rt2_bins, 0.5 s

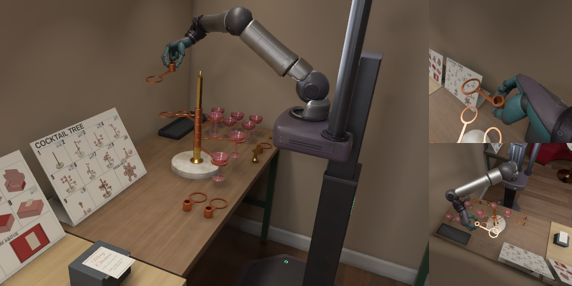R 670 -54 422, -16 55 -82, 96 28 0, 24, tips 16 27 124, 24 64 126, 6 67 124, -10 43 56, -22 42 51. Base. Camera -151 1326 775, 37 -84 -41, -90 -42 6

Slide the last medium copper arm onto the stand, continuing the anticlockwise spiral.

0 67 151 169 130 127 125 229 128 128 128 128 128 128 128 128 128 128 128 128 128 128 128 128 128 128
